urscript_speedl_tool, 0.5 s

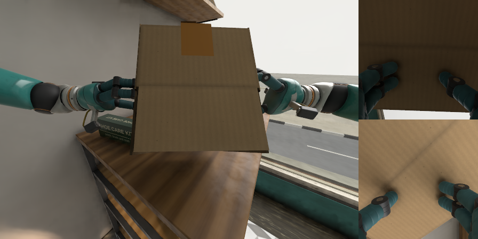R 131 72 292, -100 -1 -1, 1 -97 -22, 56, tips 0 -37 145, 12 36 147, -12 36 147. L -79 74 291, 100 0 0, 0 60 80, 56, tips 0 38 146, 12 -36 147, -12 -36 147. Base. Head 8 24. Camera 266, 0 41 91, 100 0 0

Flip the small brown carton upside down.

speedl(in_tool([0.003, 0.003, -0.004, -0.01, 0.00, 0.66]), a=5) # right
rq_move(138) # right
set_thumb([0.000, 0.000, 0.000]) # right
set_index([0.000, 0.000, 0.000]) # right
set_middle([0.000, 0.003, 0.001]) # right
speedl(in_tool([0.000, -0.004, 0.003, 0.00, 0.00, -0.66]), a=5) # left
rq_move(141) # left
set_thumb([0.000, -0.002, 0.000]) # left
set_index([0.000, 0.000, 0.000]) # left
set_middle([0.000, -0.003, 0.000]) # left
set_base([0.000, 0.000, 0.000])
set_head([0.00, 0.00])
